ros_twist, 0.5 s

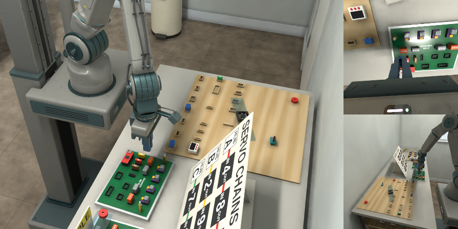R 346 -241 935, 0 0 -100, -5 -100 0, 6. Base. Camera 652 -1046 1835, -21 71 -67, 96 28 0

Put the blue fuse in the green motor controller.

twist: {linear: {x: -0.049, y: -0.116, z: -0.056}, angular: {x: -0.01, y: 0.01, z: -0.03}}
gripper: {position: 0.000}
cmd_vel: {linear: {x: 0.000, y: 0.000}, angular: {z: 0.000}}
